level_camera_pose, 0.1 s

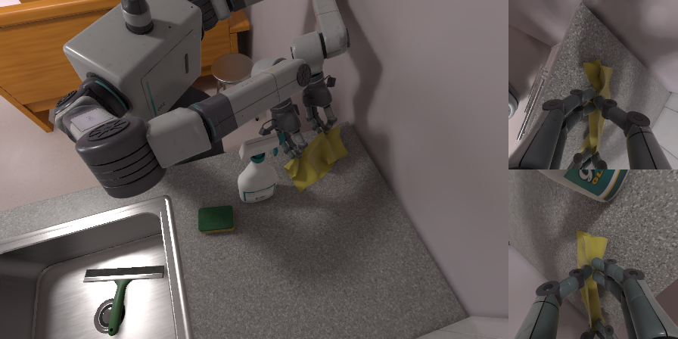R 117 621 386, 34 86 -38, -58 51 64, 0, tips 0 -9 145, 12 5 147, -12 5 147. L 208 620 471, 34 86 -37, 58 -50 -64, 0, tips 0 9 146, 12 -5 147, -12 -3 147. Camera 1602, -1 88 47, 100 1 0
R529655346534586462442551564000t500500500i500500500m500500500 L552655368534586463558450436000t500500500i500500500m500500500

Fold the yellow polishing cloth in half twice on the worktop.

R525662352534586462442550564000t500513494i500489495m500490495 L547662373533587463558450436000t500487494i500510495m500510495
